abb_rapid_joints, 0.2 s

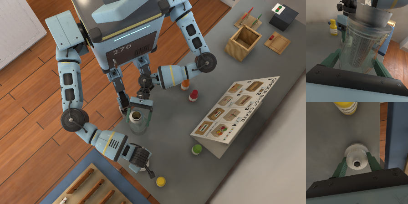R joints 84 26 -83 65 -105 82 -164, 571 -205 34, -1 0 -100, 39 -92 0, 56. L joints 77 11 -109 112 -16 -67 93, 392 -131 100, 72 -60 -34, -64 -77 0, 93. Torso joints 495. Base. Camera 720 -220 1219, -32 17 -93, 47 88 0
T_ROB_R: MoveAbsJ [83.6,26.2,-82.7,64.9,-105.2,81.7,-164.3], vmax, fine, tool0;
T_ROB_R: g_MoveTo 56.3;
T_ROB_L: MoveAbsJ [76.7,10.7,-108.7,112.4,-15.7,-67.2,92.6], vmax, fine, tool0;
T_ROB_L: g_MoveTo 93.2;
Set_torso [494.6];
Set_base [0.0,0.0,0.0];

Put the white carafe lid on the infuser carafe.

T_ROB_R: MoveAbsJ [83.7,26.2,-82.7,65.1,-105.1,81.8,-164.2], vmax, fine, tool0;
T_ROB_R: g_MoveTo 46.3;
T_ROB_L: g_MoveTo 84.1;
Set_base [-0.2,-0.2,0.0];
